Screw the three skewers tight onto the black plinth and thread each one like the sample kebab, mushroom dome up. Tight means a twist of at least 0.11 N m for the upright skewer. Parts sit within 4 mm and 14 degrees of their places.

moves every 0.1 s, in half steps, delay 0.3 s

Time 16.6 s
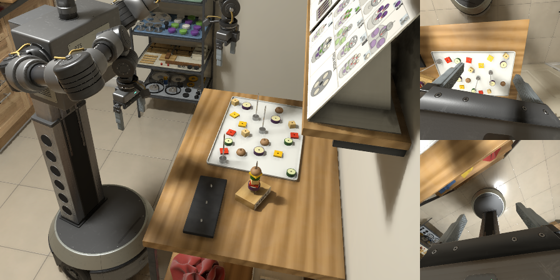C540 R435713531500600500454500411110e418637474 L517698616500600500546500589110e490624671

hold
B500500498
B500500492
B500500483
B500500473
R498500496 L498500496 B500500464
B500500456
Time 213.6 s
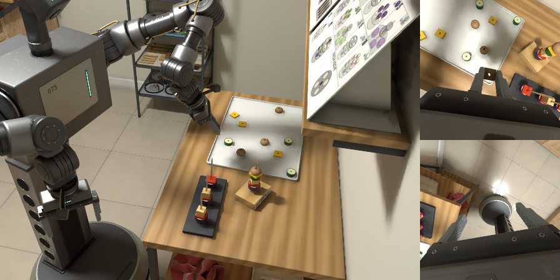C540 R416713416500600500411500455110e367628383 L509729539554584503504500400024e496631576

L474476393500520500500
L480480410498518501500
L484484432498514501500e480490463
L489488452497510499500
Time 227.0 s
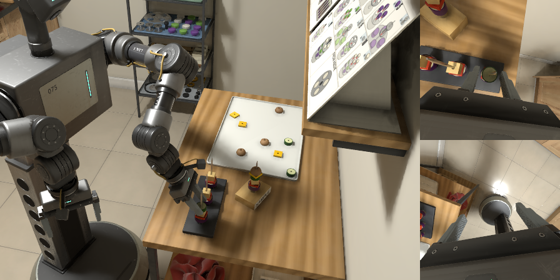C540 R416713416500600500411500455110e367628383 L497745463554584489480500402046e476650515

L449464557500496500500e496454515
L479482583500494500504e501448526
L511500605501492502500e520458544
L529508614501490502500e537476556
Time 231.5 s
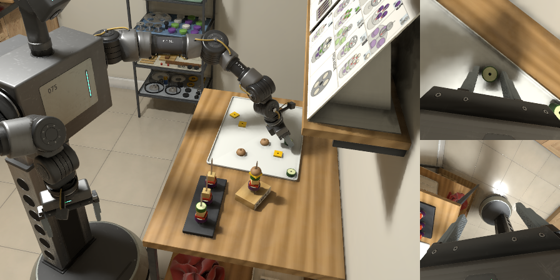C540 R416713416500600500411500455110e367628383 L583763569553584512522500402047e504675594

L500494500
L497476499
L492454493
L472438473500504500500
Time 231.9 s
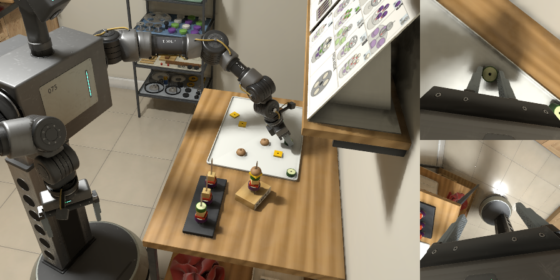C540 R416713416500600500411500455110e367628383 L583763569553584512522500402033e504675594

L449436453500506500500
L429446434501510502500
L423458424501510502500
L419466421501512502500e502468481
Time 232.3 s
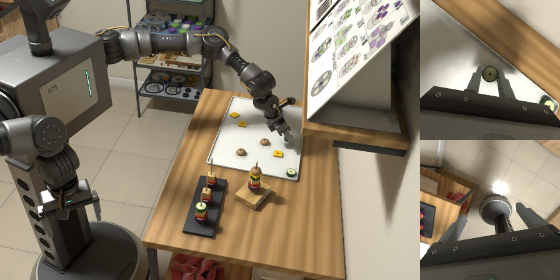C540 R416713416500600500411500455110e367628383 L581756567554584511521500402033e503670596

L418466419500512500500e502466475
L416466420500512500500e502466466
L414466419501510502500
L415466416501510502500
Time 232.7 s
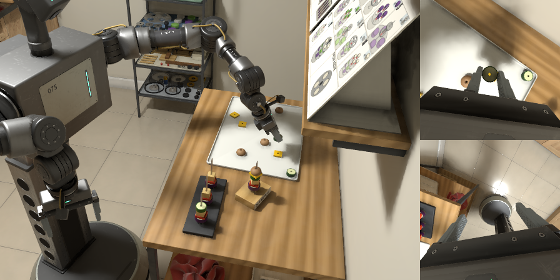C540 R416713416500600500411500455110e367628383 L567747553554584508514500401033e503662596

L415466416501512502500e499462436
L416466418500512500500e494448430
L416466418500512500500e488438422
L416466420501510502500e482440414
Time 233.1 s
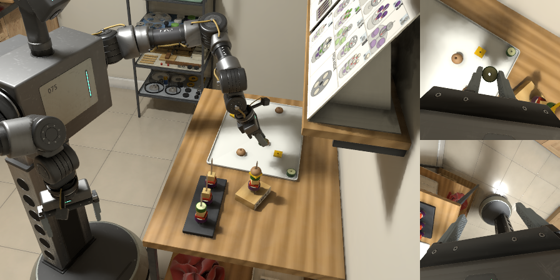C540 R416713416500600500411500455110e367628383 L550740537555584504507500400033e503656589

L414464419501510502500e475436408
L416464420501510502500e468436407
L416466418500512500500e462440409
L416470418500512500500e454444407
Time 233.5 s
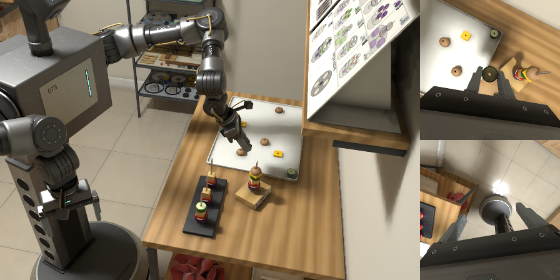C540 R416713416500600500411500455110e367628383 L534733521555584499499500400033e501645574

L414474419500512500500e452454410
L416480420501512502500e452468412
L416490420501512502500e449474414
L428494430500510500500e445472420
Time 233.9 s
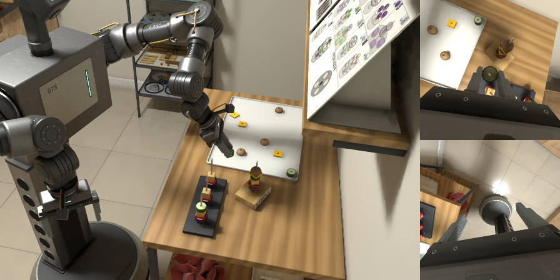C540 R416714416500600500411500455110e367628383 L517726505555583495491500400033e494633556

L440498442500508500500e452480434
L456498458500506500500
L471500471
L485502487498502501500
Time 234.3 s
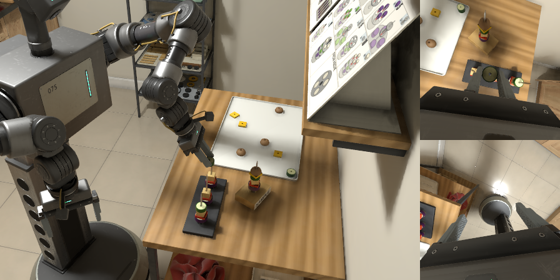C540 R416713416500600500411500455110e367628383 L501723490554584491483500401033e483627538

L496506495
L501506502
hold
hold
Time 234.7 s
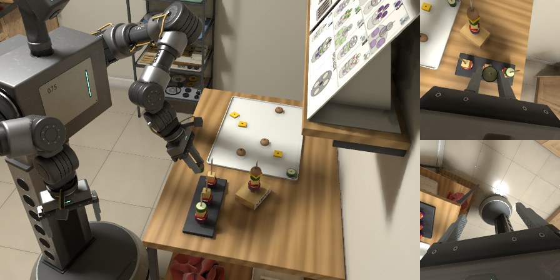C540 R416713416500600500411500455110e367628383 L494723484554584490481500402033e478626532

hold
L510502498
L521504497
L527504496
L527502496
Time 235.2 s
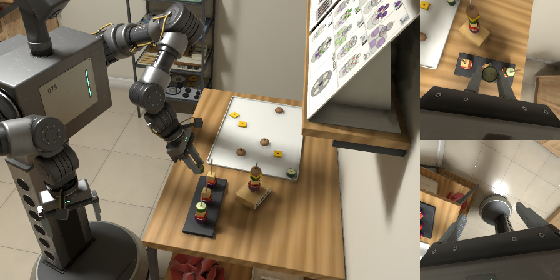C540 R416713416500600500411500455110e367628383 L494724484554584489481500402033e479627532

L522502496
L517504499
L509508500
L504510500
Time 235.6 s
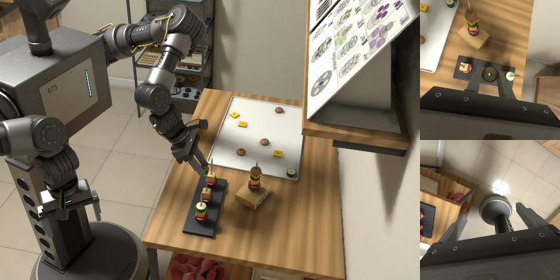C540 R416713416500600500411500455110e367628383 L499725483553584489481500402033e481628533

L502512499
L500516500
L500524500
L500534500
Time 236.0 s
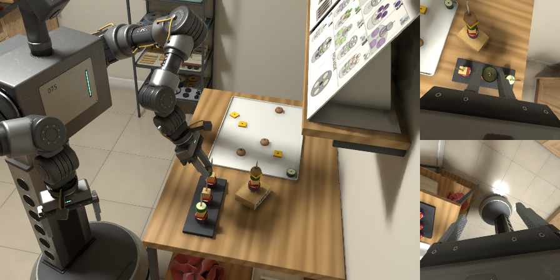C540 R416713416500600500411500455110e367628383 L501726483554584489481500402033e482630533

L500548500
L498560501
L500562500e504542480
L500556500
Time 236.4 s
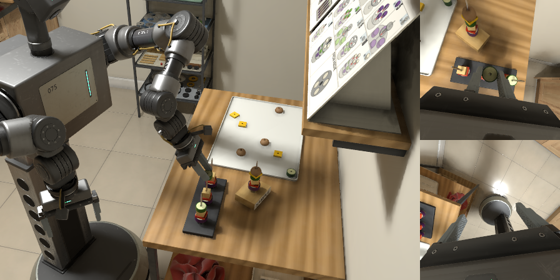C540 R416713416500600500411500455110e367628383 L501731482554584489481500402033e483633532

L498542501
L498526501
hold
hold
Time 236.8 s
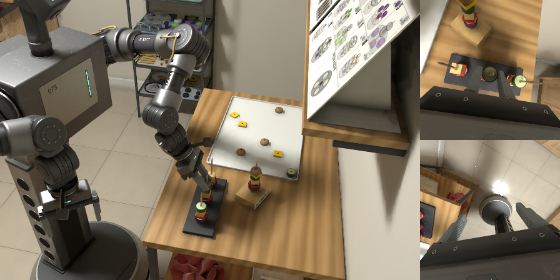C540 R416713416500600500411500455110e367628383 L501742482553584489481500402033e484642528

L500500500
hold
hold
L500500500500500500514
L500500500500500500513
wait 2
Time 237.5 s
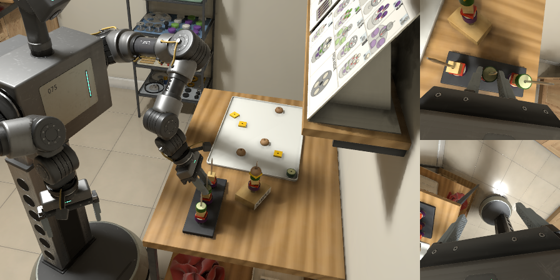C540 R416713416500600500411500455110e367628383 L501746482554584489481500402033e484644528

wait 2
L493490503
L478470506
L465446510
L458428513500502500500
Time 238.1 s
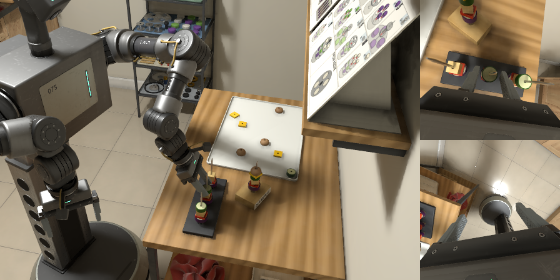C540 R416713416500600500411500455110e367628383 L501746482554584489481500402046e484645528

L474420521500504500500
L511418528500508500500e502430556
L548436537501512502496
L574464550501516502500
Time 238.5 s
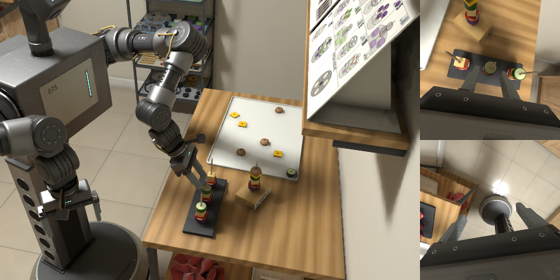C540 R416713416500600500411500455110e367628383 L496737484554584489480500402046e482637529

L586496557500518500500
L593518563500520500500
L596530564500520500500
L597534565500522500500e554564636
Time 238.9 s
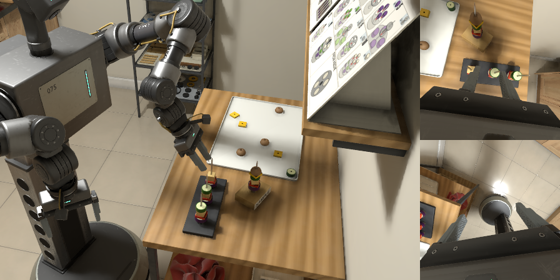C540 R416713416500600500411500455110e367628383 L502724491552584485473500404042e486627543

L597536565500522500500e544570634
L598538569500522500500e535580636
L601536566499522498500e520570619
L598536563499522498500
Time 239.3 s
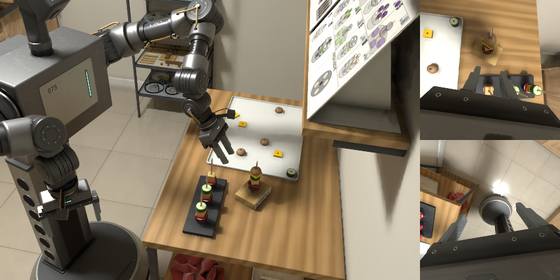C540 R416713416500600500411500455110e367628383 L520729503550584478460500409042e497635567

L600534553499522498500
L604534540499522498500e504560551
L612538527500522500500
L614538518498522501500
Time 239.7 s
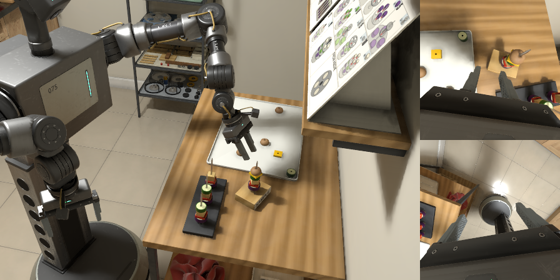C540 R416713416500600500411500455110e367628383 L540737516546584471447500416042e502649590

L614540509498522501500
L605542504499520498500
L583544499499516498500
L549544497499510498500
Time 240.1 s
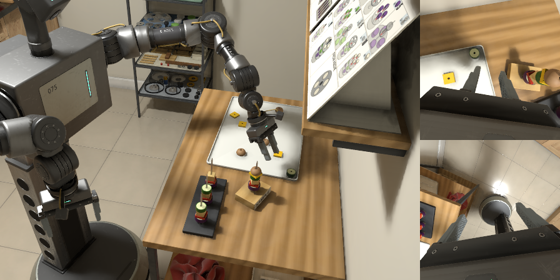C540 R416713416500600500411500455110e367628383 L562744522541584465435500424042e503659595

L520536495
L505520496
L501506497
L499502498
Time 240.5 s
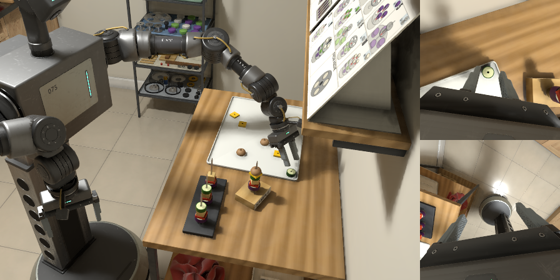C540 R416713415500600500411500455110e367628383 L579753524537584460427500432042e504669584

hold
L499502498
hold
hold
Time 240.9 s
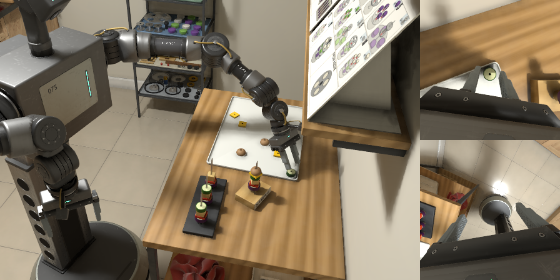C540 R416713416500600500411500455110e367628383 L579755523537584460427500432042e505672583

hold
L498510501
L498522501
L498530501
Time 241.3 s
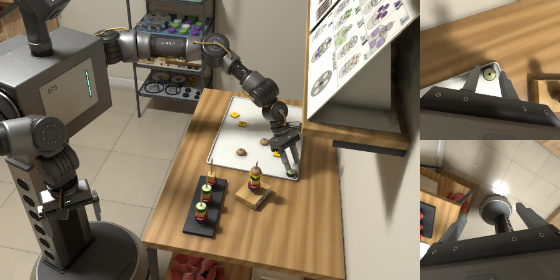C540 R416713416500600500411500455110e367628383 L579756523537584460427500432042e505672583

L500526500
L500522500
L500518500
hold
